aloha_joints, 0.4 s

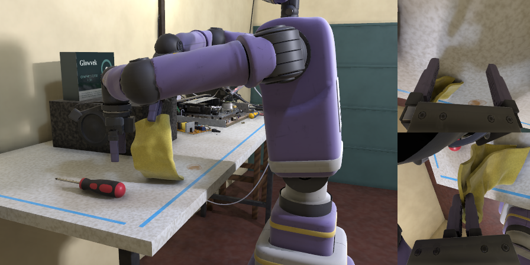R joints 107 8 -96 96 102 -55 83, 332 139 157, -3 49 -87, 5 -87 -49, 5. L joints 85 33 -82 81 79 -88 -110, 440 127 59, 0 0 -100, 38 -93 0, 65. Torso joints 256. Camera -62 814 298, 38 -90 -22, -92 -39 0
[1.489, 0.580, -1.439, 1.420, 1.377, -1.540, -1.924, 0.95, 1.876, 0.134, -1.670, 1.673, 1.775, -0.965, 1.445, 0.07, 0.256]

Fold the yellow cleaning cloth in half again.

[1.489, 0.581, -1.439, 1.421, 1.376, -1.540, -1.924, 0.95, 1.946, 0.127, -1.624, 1.646, 1.853, -1.089, 1.428, 0.07, 0.256]
